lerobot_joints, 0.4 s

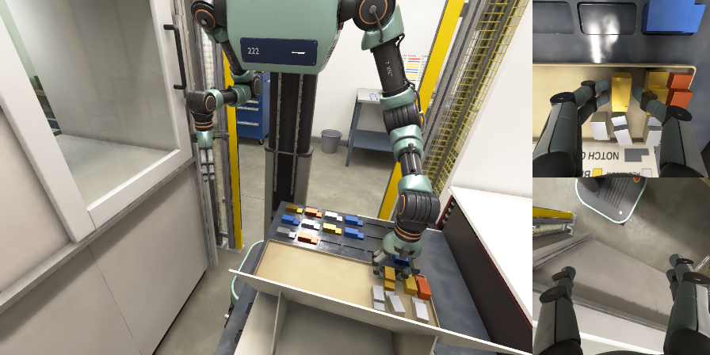R joints -40 -8 137 -6 -96 -37, 207 -222 193, 0 0 -100, 85 52 0, 126, tips 0 -75 146, 12 74 147, -12 74 147. L joints -11 27 82 28 -72 -94, 337 421 41, 0 0 -100, 1 100 0, 32, tips 0 25 146, 12 -24 146, -12 -24 147. Torso joints 923. Base. Camera 888 231 620, -82 -27 -51, -33 94 2
{"right_j1.pos": -39.9, "right_j2.pos": -8.0, "right_j3.pos": 136.6, "right_j4.pos": -6.3, "right_j5.pos": -96.1, "right_j6.pos": -37.5, "right_grip.pos": 100, "right_thumb_x.pos": 0.0, "right_thumb_y.pos": -74.9, "right_thumb_z.pos": 145.6, "right_index_x.pos": 11.5, "right_index_y.pos": 73.7, "right_index_z.pos": 146.7, "right_middle_x.pos": -11.5, "right_middle_y.pos": 73.7, "right_middle_z.pos": 146.7, "left_j1.pos": -10.8, "left_j2.pos": 27.4, "left_j3.pos": 81.7, "left_j4.pos": 28.2, "left_j5.pos": -71.7, "left_j6.pos": -94.4, "left_grip.pos": 25, "left_thumb_x.pos": 0.0, "left_thumb_y.pos": 24.8, "left_thumb_z.pos": 145.6, "left_index_x.pos": 11.5, "left_index_y.pos": -23.7, "left_index_z.pos": 146.5, "left_middle_x.pos": -11.5, "left_middle_y.pos": -24.0, "left_middle_z.pos": 146.7, "t1.pos": 923.4, "forward.pos": 0.0, "left.pos": 0.0, "turn_left.pos": 0.0}

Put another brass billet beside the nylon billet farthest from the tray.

{"right_j1.pos": -39.9, "right_j2.pos": -8.0, "right_j3.pos": 136.6, "right_j4.pos": -6.3, "right_j5.pos": -96.1, "right_j6.pos": -37.5, "right_grip.pos": 100, "right_thumb_x.pos": 0.0, "right_thumb_y.pos": -74.9, "right_thumb_z.pos": 145.6, "right_index_x.pos": 11.5, "right_index_y.pos": 73.6, "right_index_z.pos": 146.8, "right_middle_x.pos": -11.5, "right_middle_y.pos": 73.6, "right_middle_z.pos": 146.8, "left_j1.pos": -10.8, "left_j2.pos": 27.3, "left_j3.pos": 81.6, "left_j4.pos": 28.2, "left_j5.pos": -71.7, "left_j6.pos": -94.4, "left_grip.pos": 16, "left_thumb_x.pos": 0.0, "left_thumb_y.pos": 17.8, "left_thumb_z.pos": 145.7, "left_index_x.pos": 11.5, "left_index_y.pos": -17.4, "left_index_z.pos": 146.5, "left_middle_x.pos": -11.5, "left_middle_y.pos": -17.3, "left_middle_z.pos": 146.8, "t1.pos": 923.4, "forward.pos": 0.0, "left.pos": 0.0, "turn_left.pos": 0.0}
